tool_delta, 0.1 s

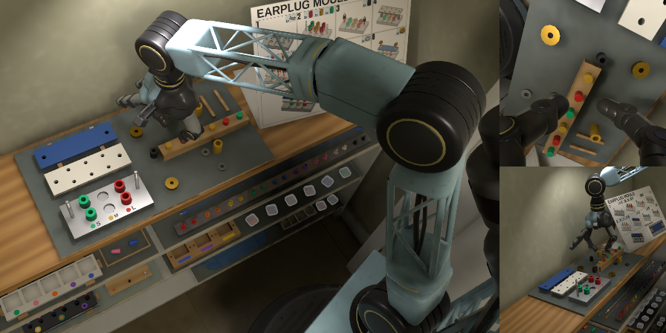R -46 990 659, 4 100 4, -79 1 61, 31, tips 0 -28 176, 30 125 157, 0 26 178, -30 125 157. Camera 1108, 11 86 50, 99 -12 0

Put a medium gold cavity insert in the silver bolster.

R488501502499501482500t500499500i500500500m500499500r500500500
